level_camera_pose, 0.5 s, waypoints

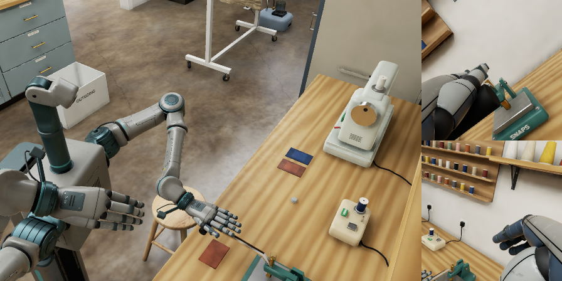R -175 627 514, 37 82 43, 93 -29 -24, 93, tips 15 -10 122, 21 103 119, 4 105 123, -13 105 119, -28 101 98. L 53 1037 736, 45 84 -30, -72 54 42, 24, tips 51 -106 74, 26 -140 92, 5 -150 97, -18 -141 93, -39 -120 82. Camera 1148, 2 65 76, 100 -4 0
R456657378537582543593471476093t500500500i500500500m500500500r500500500l500500500 L513759434545584470428554542024t500500500i500500500m500500500r500500500l500500500

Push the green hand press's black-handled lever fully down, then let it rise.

R457657378537582543593471476093 L517746432545585472428553545028t508504501l500500499
